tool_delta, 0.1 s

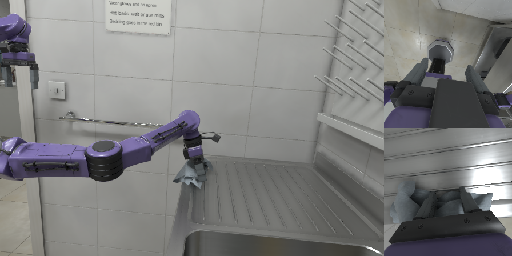R 65 389 882, 31 95 1, 1 1 -100, 56. L -650 108 973, 0 100 0, 100 0 -6, 94. Camera 1302, 2 23 97, 100 -7 0

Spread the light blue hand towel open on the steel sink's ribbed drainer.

R497500501499499500500 L500500500
